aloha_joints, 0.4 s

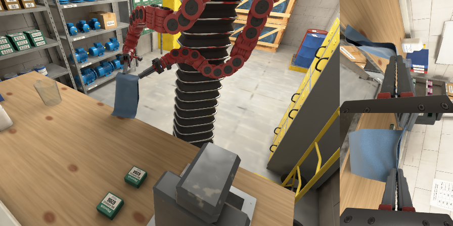R joints 117 32 23 -13 28 -37 -66, -27 -515 1115, 94 -18 -28, 27 -5 96, 3. L joints -124 4 11 27 -31 -24 -40, 28 -424 1118, 25 -90 -35, 9 -34 94, 3. Torso joints 881. Camera 976 -476 1583, -77 19 -62, 22 98 2
[-2.161, 0.070, 0.188, 0.469, -0.534, -0.424, -0.700, 0.03, 2.046, 0.559, 0.396, -0.220, 0.486, -0.646, -1.155, 0.04, 0.881]

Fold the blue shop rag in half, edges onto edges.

[-2.171, 0.070, 0.182, 0.471, -0.569, -0.431, -0.689, 0.04, 2.067, 0.557, 0.383, -0.218, 0.491, -0.657, -1.160, 0.05, 0.881]
